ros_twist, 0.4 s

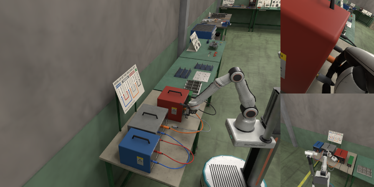R 532 -188 60, 17 -7 -98, -27 -96 3, 4, tips 24 49 154, 26 83 156, 9 64 88, -14 61 79, -32 59 72. Base. Camera 798 1454 1318, 10 -85 -52, -99 -10 -3

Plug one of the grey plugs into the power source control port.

twist: {linear: {x: 0.016, y: -0.005, z: 0.001}, angular: {x: 0.00, y: 0.00, z: 0.00}}
gripper: {position: 0.000}
thumb: {thumb_x: 0.000, thumb_y: 0.000, thumb_z: 0.000}
index: {index_x: 0.000, index_y: 0.000, index_z: 0.000}
middle: {middle_x: 0.000, middle_y: 0.000, middle_z: 0.000}
ring: {ring_x: 0.000, ring_y: 0.000, ring_z: 0.000}
little: {little_x: 0.000, little_y: 0.000, little_z: 0.000}
cmd_vel: {linear: {x: 0.000, y: 0.000}, angular: {z: 0.000}}
